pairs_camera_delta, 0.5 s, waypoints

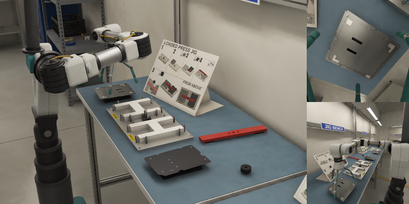R -196 -83 2159, 3 92 40, -94 16 -30, 175, tips 0 -113 189, 97 56 189, -97 56 189. Base. Camera 1693, -3 -92 -40

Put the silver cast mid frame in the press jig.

position x=+1 y=+29 z=+13 rotation rx=+0.0 ry=+0.4 rz=+0.1 thumb thumb_x=+0 thumb_y=+14 thumb_z=+9 index index_x=-10 index_y=-6 index_z=+8 middle middle_x=+10 middle_y=-6 middle_z=+8 | base forward=+0 left=+0 turn_left=+0.0
